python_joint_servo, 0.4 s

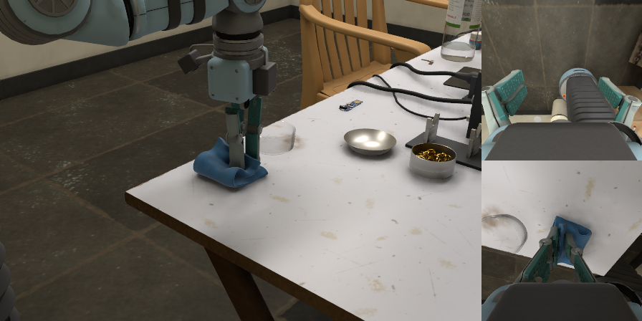R joints 29 21 62 19 -91 63, 441 -366 30, 3 0 -100, -96 -29 -3, 11. L joints 67 0 46 0 -113 0, 551 212 250, 0 0 -100, 0 -100 0, 120. Torso joints 332. Camera -106 -857 395, 66 59 -45, 67 -74 0
right.servo_j([0.513, 0.368, 1.081, 0.326, -1.588, 1.105])
right.gripper.move(0.011)
left.servo_j([1.176, 0.000, 0.797, 0.000, -1.974, -0.001])
left.gripper.move(0.120)
torso.move(0.332)

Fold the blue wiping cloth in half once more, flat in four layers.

right.servo_j([0.453, 0.400, 1.164, 0.418, -1.513, 1.120])
right.gripper.move(0.041)
left.servo_j([1.177, -0.001, 0.795, -0.001, -1.973, 0.000])
